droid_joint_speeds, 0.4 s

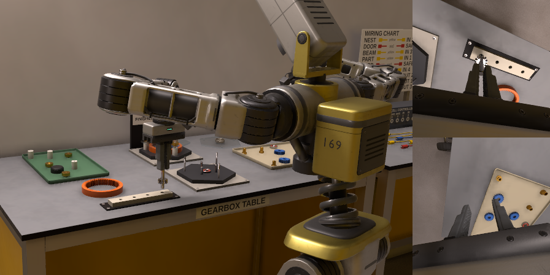R joints 97 85 -80 125 -80 104 -65, 318 -351 1022, 0 0 -100, 97 26 0, 40. L joints 100 41 -102 110 96 -83 62, 412 146 946, 0 1 -100, 11 99 1, 9. Torso joints 397. Base. Camera -666 1165 1409, 65 -72 -25, -73 -68 4

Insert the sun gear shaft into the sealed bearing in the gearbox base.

[0.00, 0.00, 0.00, 0.00, 0.00, 0.00, 0.00, 0.64, 0.15, -0.31, 0.11, -0.19, 0.21, -0.12, 0.13, 1.00, 0.001, 0.000, 0.000, 0.000]
